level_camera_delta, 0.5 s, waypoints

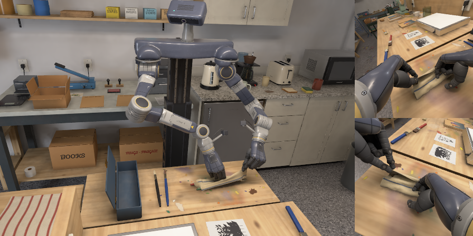R 248 751 945, 38 90 24, 22 16 -96, 17, tips 15 25 124, 15 70 126, 6 43 75, -10 40 66, -21 39 60. L 340 696 929, -43 90 -9, -7 6 100, 0, tips 12 -40 125, 17 -51 126, 6 -45 63, -10 -43 56, -22 -42 51. Base. Camera 777, 2 44 90, 100 -5 0

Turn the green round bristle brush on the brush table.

R497507501502500501503t500500500i498506500m500500500r500500500l501500499 L501499500t504486495i502513495m500500501r500500500l501501501 B500500500
